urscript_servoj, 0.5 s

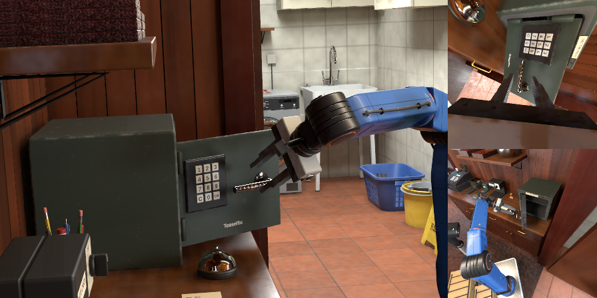R joints -87 4 85 -58 100 5, 530 437 1081, 82 -22 -53, 51 -13 85, 49. Camera -465 1730 1410, 64 -75 -16, -76 -64 -4
servoj([-1.5102, 0.0625, 1.4794, -1.0090, 1.7528, 0.0808])
rq_move(157)

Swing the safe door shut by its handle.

servoj([-1.4623, 0.0591, 1.5262, -1.0070, 1.6893, 0.0918])
